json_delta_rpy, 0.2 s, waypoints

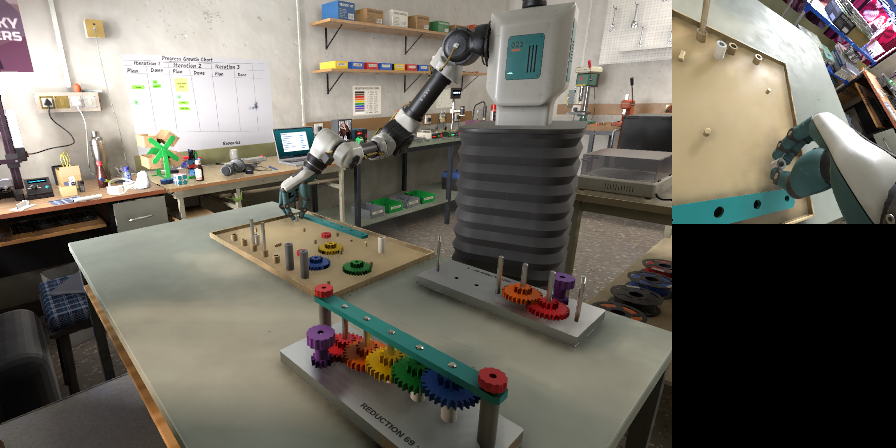R 426 -516 844, -1 0 -100, 68 -73 0, 9, tips 15 33 124, 23 56 126, 6 57 125, -9 41 59, -21 40 53. Base. Camera 1298 191 1160, -80 -52 -30, -54 84 -3

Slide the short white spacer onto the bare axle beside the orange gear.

{"arm": {"grip": 0.00, "thumb": {"thumb_x": 0.2, "thumb_y": 7.2, "thumb_z": -1.6}, "index": {"index_x": -0.3, "index_y": -2.1, "index_z": -0.5}, "middle": {"middle_x": -0.1, "middle_y": -3.6, "middle_z": -1.6}, "ring": {"ring_x": -0.9, "ring_y": 1.2, "ring_z": -1.3}, "little": {"little_x": 0.1, "little_y": 0.4, "little_z": -0.4}}, "base": {"forward": -0.1, "left": 0.0, "turn_left": 0.0}}
